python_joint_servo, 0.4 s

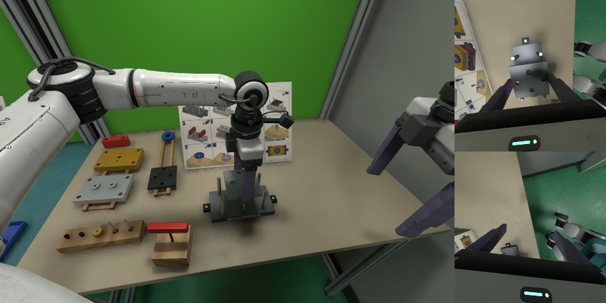R joints 111 38 -96 97 -72 96 -41, 461 -170 220, 0 0 -100, -99 -16 0, 128. L joints 97 30 -96 93 -84 87 3, 481 122 111, 0 1 -100, -86 -51 0, 96. Torso joints 377. Base. Camera 149 32 506, 71 29 -64, 38 -93 0
right.servo_j([1.944, 0.660, -1.668, 1.684, -1.262, 1.669, -0.710])
right.gripper.move(0.128)
left.servo_j([1.695, 0.520, -1.683, 1.623, -1.464, 1.522, 0.055])
left.gripper.move(0.096)
torso.move(0.377)
base.move(0.000, 0.000, 0.000)

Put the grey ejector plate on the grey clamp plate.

right.servo_j([1.945, 0.662, -1.668, 1.688, -1.262, 1.668, -0.709])
left.servo_j([1.637, 0.514, -1.711, 1.620, -1.518, 1.465, 0.062])
left.gripper.move(0.086)
